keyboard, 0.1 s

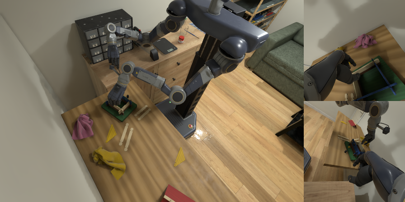R -181 771 836, 4 99 -15, 23 -16 -96, 21, tips 15 22 124, 15 72 126, 6 43 74, -10 40 66, -21 39 60. L -158 789 536, -2 100 0, 57 1 82, 14, tips 15 -27 125, 16 -68 126, 6 -44 74, -10 -40 66, -21 -39 59. Base. Camera 904, 7 82 57, 100 -8 0

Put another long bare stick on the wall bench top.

R> x1 L> a4 f3 q1 l1
